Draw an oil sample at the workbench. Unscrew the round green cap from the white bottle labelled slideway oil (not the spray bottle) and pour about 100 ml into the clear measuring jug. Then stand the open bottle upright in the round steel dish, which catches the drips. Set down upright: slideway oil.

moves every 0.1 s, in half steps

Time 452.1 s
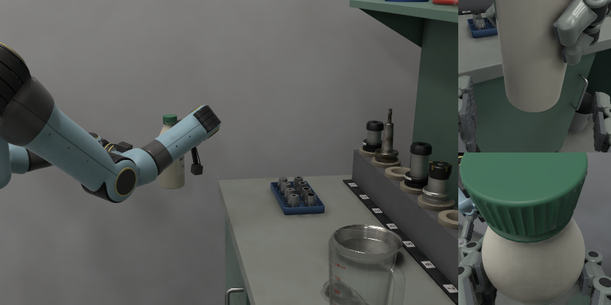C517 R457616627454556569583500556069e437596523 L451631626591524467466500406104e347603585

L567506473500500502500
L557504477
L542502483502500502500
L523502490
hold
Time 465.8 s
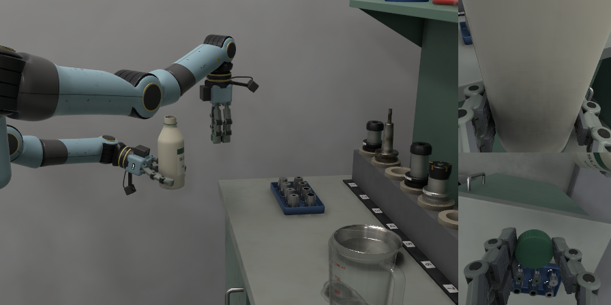C517 R493601606499600503467497594036e450558540 L463632622591526468467500406068e356596586

R558576432496534501500
R556578432498534500500
R554578432498532498500
R551576429498532498500
R549574427498532498500
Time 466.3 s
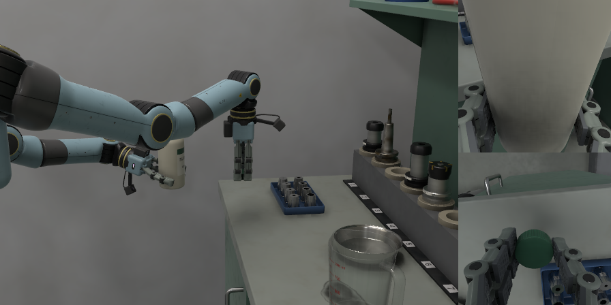C517 R508620589499600501496499600036e457572529 L463632622591526468466500406068e356596586

R545576428498532498500
R537578441500526498500
R523576456500518498500
R510568474500510498500
R504554487
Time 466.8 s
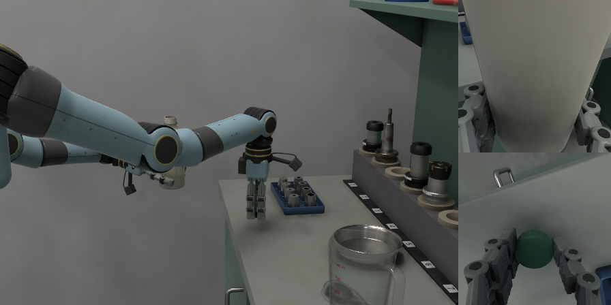C517 R516640576500600500516500599036e460580520 L463632622591526468467500406068e356596586

R499540496
R500526498500500500524
R498512500
hold
hold
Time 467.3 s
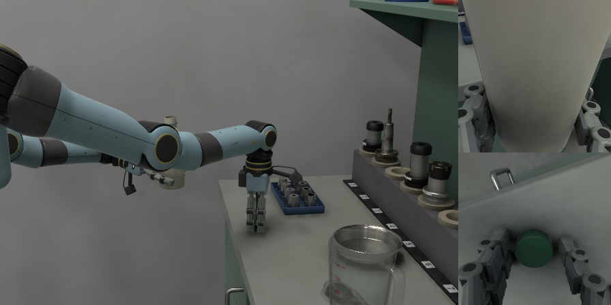C517 R516646576500600500516501599050e460579521 L463632622591526468467500406068e356596586

hold
hold
hold
hold
R500486500
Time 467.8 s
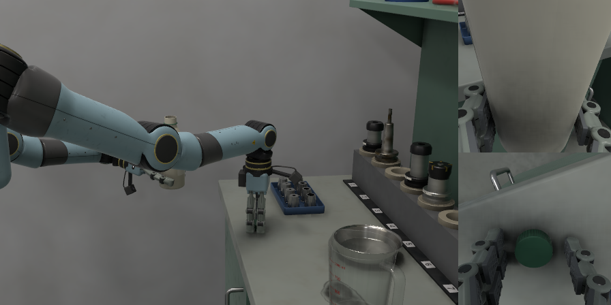C517 R516646576500600500516500599060e460579521 L463632622591525468466500406068e356596586

R498470500502500500540
R494450503502502502540
R485444507505506507540
R471448519510514515534
R456464527515520520500
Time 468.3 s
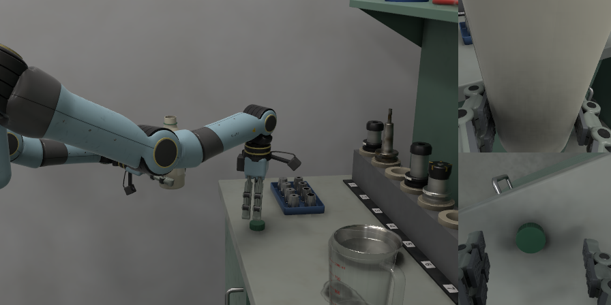C517 R514636578496600504521497598097e460581519 L463632622591525468466500406068e356596586

R447474535518522523500
R445476537518524525500
R445474537518524525500
R445472537518522525500
R445472535520522525500
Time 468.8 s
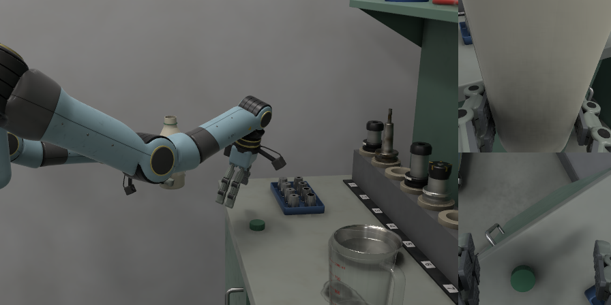C517 R500629587479595521541489590104e458585518 L463632622591525468466500406068e356596586

R447470535519522527500
R447470535519522527500
R445470537519522527500
R445470537519522527500
R445468535519522527500
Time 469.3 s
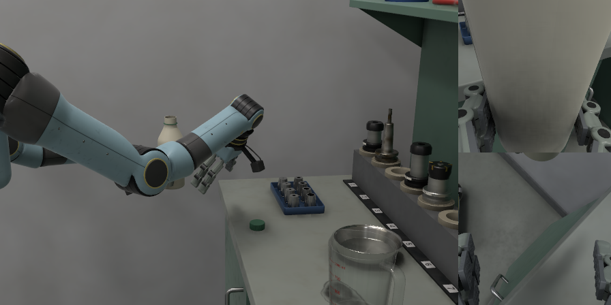C517 R488623595466586539559488580104e455590515 L463632622591525468466500406068e356596586

R449466535519522527500
R451464532517520528500
R453464532517520528500
R453464532517520528500
R456468527516518526500
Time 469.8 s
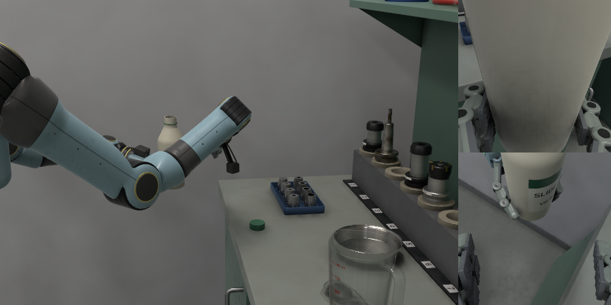C517 R476615603457570557575493566104e450597512 L463632622591525468466500406068e356596586

R463468522516516524500
R472476517511512518500
R479484509508508513500
R488490504
hold
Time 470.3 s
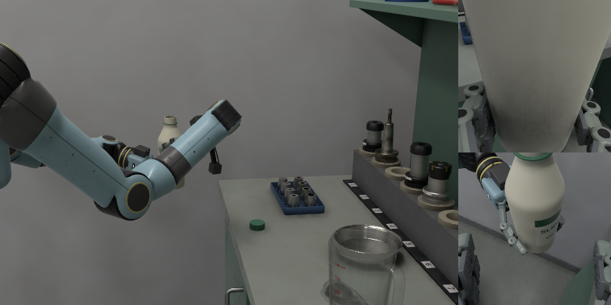C517 R469609608454556569583500556104e446601510 L463632622591525468466500406068e356596586

hold
hold
R495502509
R487506518
R477514534500500502500
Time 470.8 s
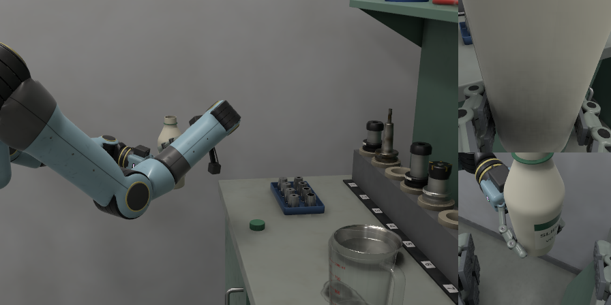C517 R468609610453556569583500556104e445600512 L463632622591526468467500406068e356596586

R469520544
R465520548
R469516544
R472512539
R474510537
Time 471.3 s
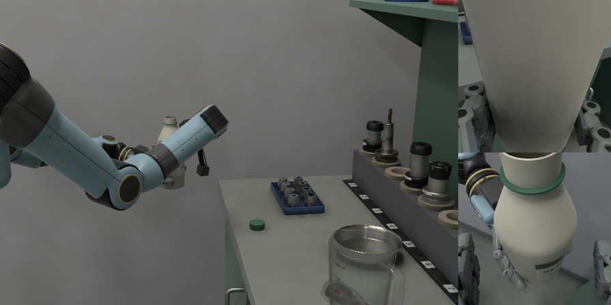C517 R461614620453555569583501556104e440598519 L463632622591526468467500406068e356596586

R479506532
R484504525
R490502514
hold
hold
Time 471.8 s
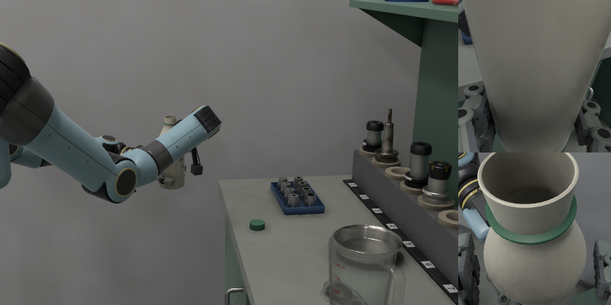C517 R456615626453555569583501556104e437596523 L463632622591525468467500406068e356596586

R500498498500500500460
R500498498500500500460
R500498498500500500460
R498498498502500500460
R498498498500500500460
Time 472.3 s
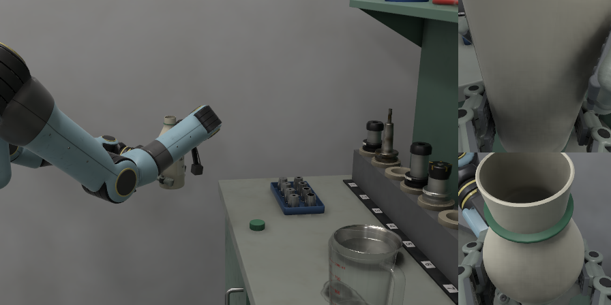C517 R457615626453555569583501556073e438596523 L463632622591525468466500406068e356596586

R498498498500500500490
R498498498500500500490
R498500498500500500490 L500498500
hold
hold
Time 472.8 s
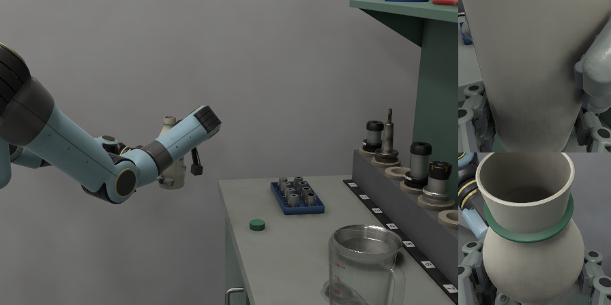C517 R456615626453555569583500556069e437596523 L462632622591525468467501406068e356596586

R498498498
hold
hold
hold
hold
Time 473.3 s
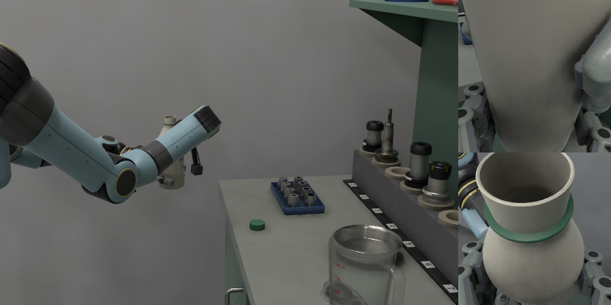C517 R456615626453555569583500556069e437596523 L463632622591525468467501406068e356596586

L500498500500500500533
hold
hold
hold
hold
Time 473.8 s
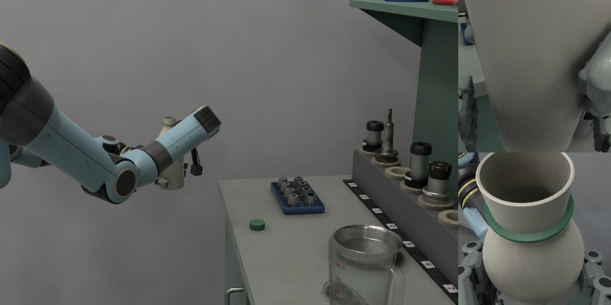C517 R456616626453555569583501556069e437596523 L463632622591525468467501406104e356596586

hold
hold
hold
L494498499
L482498503
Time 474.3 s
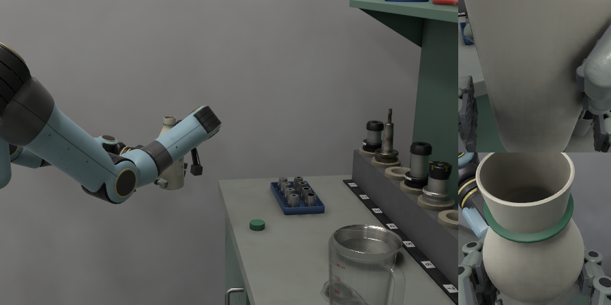C517 R456616626453555569583501556069e437596523 L462632622591525468467501406104e356596586

R505494493 L467500509
R516492483 L452500518
R532490474500506500500 L443500521
R549490466498516502500 L439500522
R559490462495526505500 L438498520
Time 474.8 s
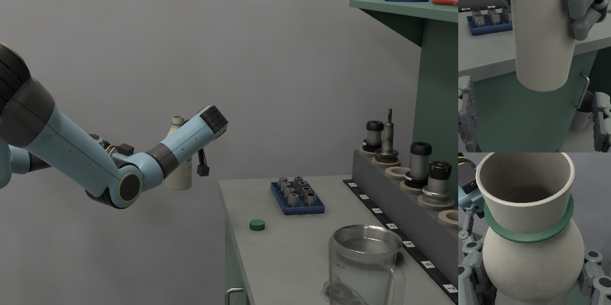C517 R464614621458556571587502550069e440598519 L449632627591526468467501406104e348603585

R565490461495534505500 L440496518
R563492465495538505500 L448494517
R563494463497540505500 L460498513
R561492462497540507500 L475498508
R562490459497540507500
